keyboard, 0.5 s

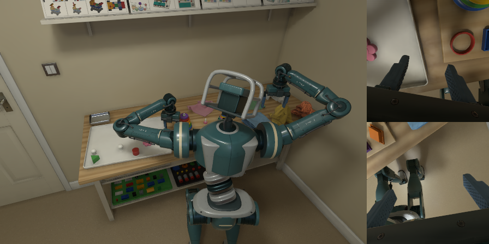R 502 620 1008, 0 100 0, 100 0 -1, 110. L -84 798 1031, 0 100 0, 99 0 -17, 60. Base. Camera 909, -1 59 81, 100 1 0

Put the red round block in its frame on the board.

L> a89 r1 s40 e11
